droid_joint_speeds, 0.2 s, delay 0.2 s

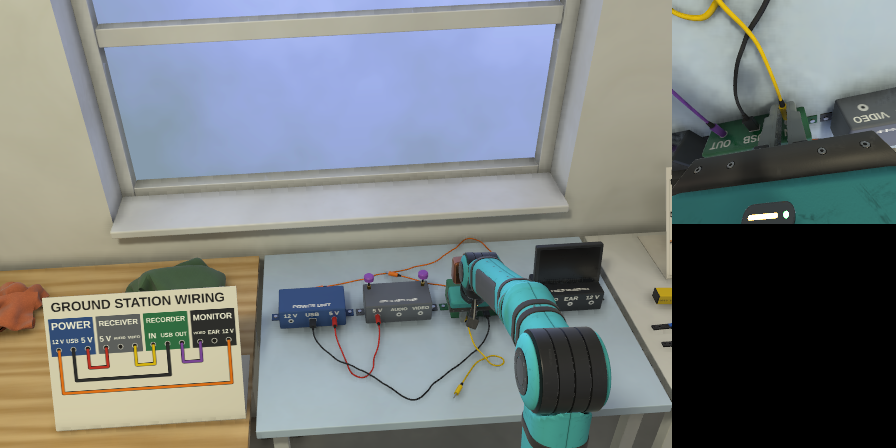R joints -26 6 114 1 41 -2, 674 302 38, 29 15 -94, -47 88 0, 9. Camera -576 39 1253, 72 36 -59, 42 -91 -3

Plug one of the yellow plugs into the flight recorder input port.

[0.00, 0.03, -0.05, 0.00, 0.01, 0.00, 1.00]
